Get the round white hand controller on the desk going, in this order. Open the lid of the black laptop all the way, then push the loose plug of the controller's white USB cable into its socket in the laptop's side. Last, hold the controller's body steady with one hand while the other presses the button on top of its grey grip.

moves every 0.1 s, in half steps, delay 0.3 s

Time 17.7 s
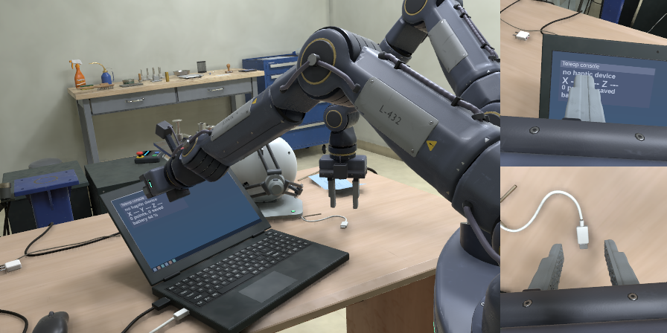C516 R553622539500600500594500465045e595505506 L443586493438549562571500571000e526517405

L533492461473502475500
L530494466475500476500
L525494471480500479500
L517496481487500486500
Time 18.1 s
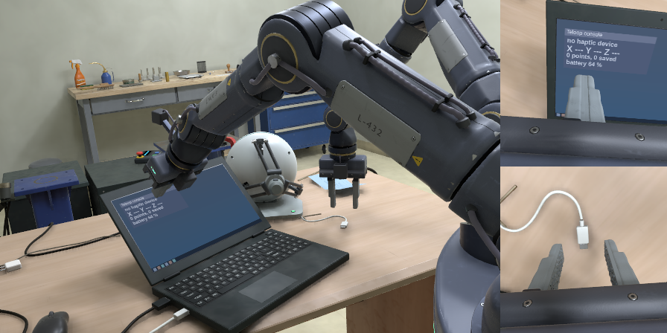C516 R553622539500600500594500465045e595505506 L449585486449568552571500570000e518513395

L506496491
hold
hold
R502514498
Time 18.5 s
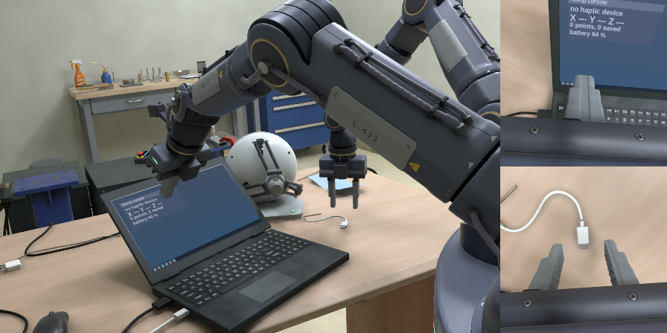C516 R553622539500600500594500465045e595505506 L454584481459581542571500570000e515513391

R504532497
R504546497
R504546499500502500500
R502540498
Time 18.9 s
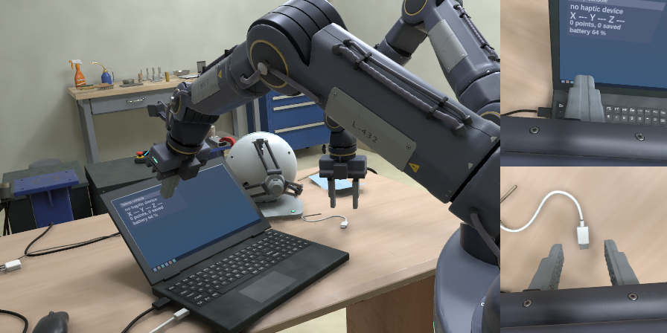C516 R553624539500600500594500465045e594507507 L454584481460582541571500570000e515513391

R502528498
R502514498
hold
hold
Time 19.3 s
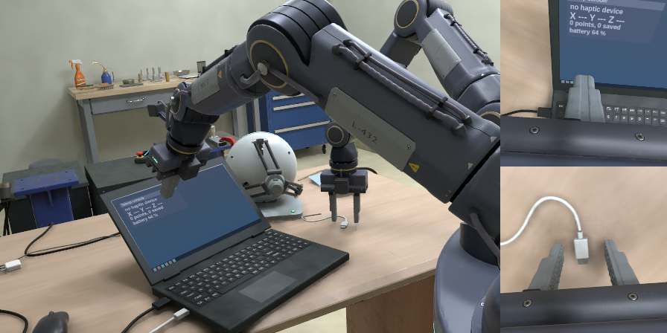C516 R554632539500600500593500464045e592511510 L454584481460582541571500570000e515513391

R502496498502500500460
R502496498502500500460
R502498498500500500460
hold
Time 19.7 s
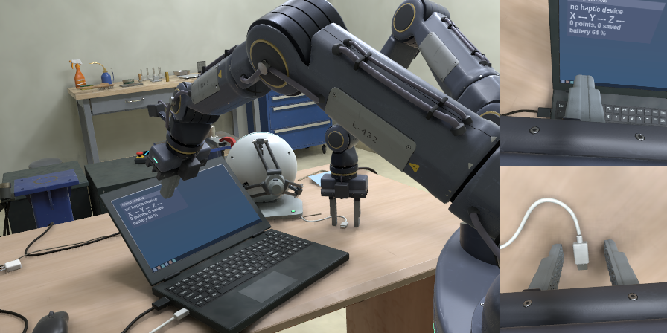C516 R554634539500600500593500464045e591512510 L454584481460582541571500570000e515513391

R500498498500500500460
hold
hold
hold
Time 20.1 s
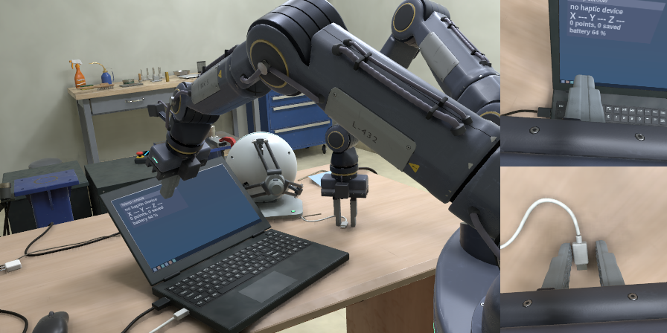C516 R554634539500600500593500464016e591512510 L454584481460582541571500570000e515513391

R502498498
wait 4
R494488489500502500500
R485480476500508500500
R472480460500518500500
R461488446500528500500
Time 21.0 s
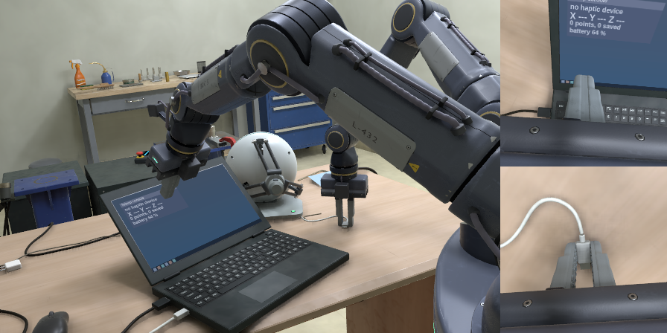C516 R554634539500600500593500464015e591512510 L454584481460582541571500570000e515513391

R453494436500538500500e459488479
R452498432500542500500
R456502437500538502500
R461502446500530500500
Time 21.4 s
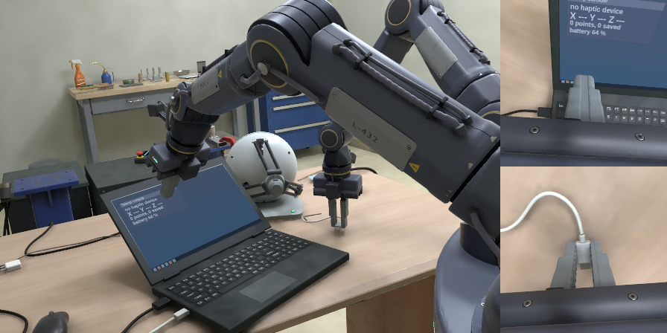C516 R547631530500600500587500450015e587509507 L454584481460582541571500570000e515513391

R470502461500518500500
R481504473500508500500
R491502485
hold
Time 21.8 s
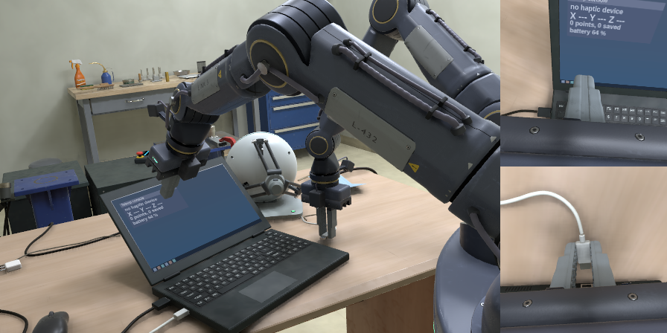C516 R538632518500600500571500430015e578507501 L454584481460582541571500570000e515513391

R500498498
hold
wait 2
R495498493
R490498488
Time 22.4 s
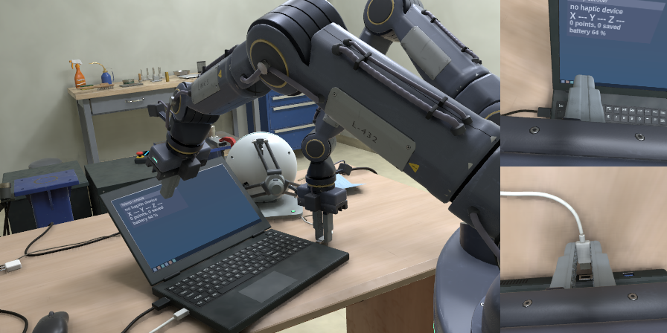C516 R536633516500600500570500429015e575507500 L454584481460582541571500570000e515513391

R487498486
R490498488
R490498488
R491498487
R494498489
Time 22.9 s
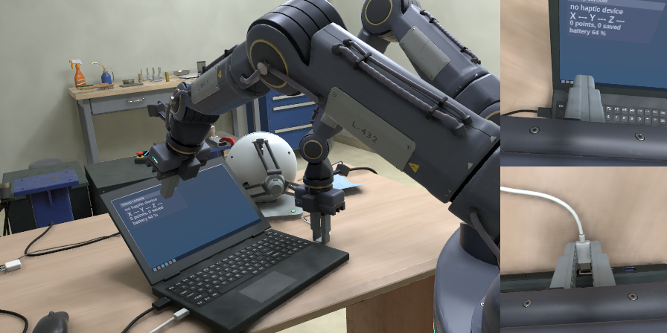C516 R534633514500600500570500429015e573507499 L454584481460582541571500570000e515513391

R497498493
R497498494
R497498494
hold
